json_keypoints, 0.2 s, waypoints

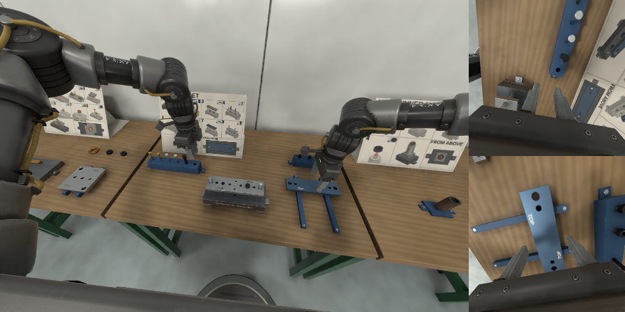R 519 -283 72, 0 0 -100, 100 -5 0, 76. L 550 205 146, -1 0 -100, 100 -6 -1, 29. Base. Camera 131 7 578, 69 6 -72, 9 -100 0
{"right": {"points": [519.0, -282.8, 191.8, 471.0, -280.5, 71.9, 566.9, -285.3, 71.8]}, "left": {"points": [550.7, 205.4, 266.5, 574.2, 203.8, 146.3, 525.8, 206.5, 146.6]}, "base": [0.0, 0.0, 0.000]}

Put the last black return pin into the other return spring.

{"right": {"points": [519.0, -282.6, 192.0, 471.0, -280.4, 72.0, 566.8, -285.2, 71.9]}, "left": {"points": [570.1, 245.9, 261.3, 593.9, 244.7, 141.2, 545.5, 247.3, 141.4]}}
